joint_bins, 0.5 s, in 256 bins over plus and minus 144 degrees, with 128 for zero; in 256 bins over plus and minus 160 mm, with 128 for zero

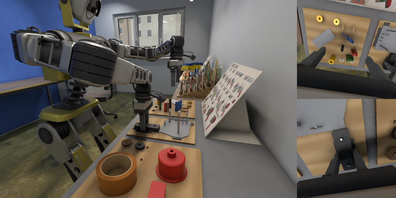R joints 82 20 -105 110 -103 77 -88, 342 -28 20, 0 -1 -100, 1 -100 1, 35. L joints 76 53 -68 106 -95 103 -134, 435 243 162, 0 0 -100, -7 -100 0, 110. Torso joints 381. Base. Camera 542 -583 323, -29 91 -30, 95 30 -2

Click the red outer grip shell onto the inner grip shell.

128 128 128 128 128 128 128 116 128 128 128 128 128 128 128 255 128 128 128 128
